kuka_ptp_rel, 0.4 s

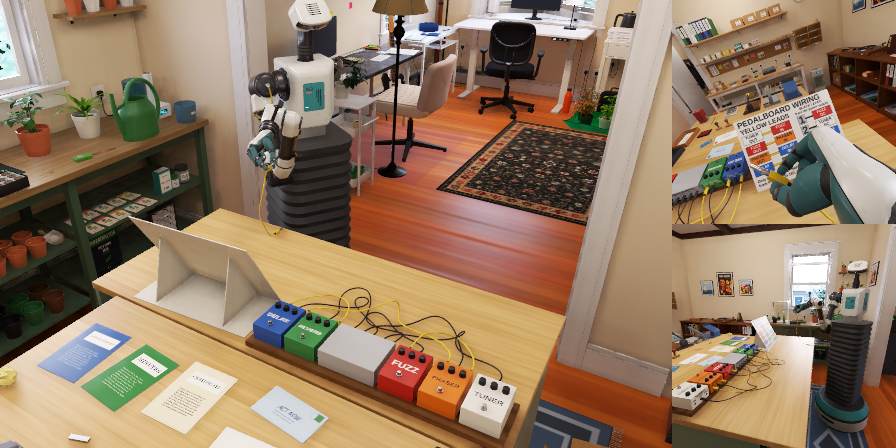R joints 19 0 135 -32 -96 80, 455 -321 338, 80 9 -59, 13 -99 2, 2, tips 16 34 124, 16 58 125, 7 44 64, -10 42 57, -21 41 52. Torso joints 430. Base. Camera 2087 -823 1051, -80 36 -48, 41 91 0

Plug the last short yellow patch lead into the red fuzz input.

PTP_REL {A1 8.09, A2 -6.29, A3 -3.60, A4 -11.54, A5 3.69, A6 3.09}
GRIP(0.2)
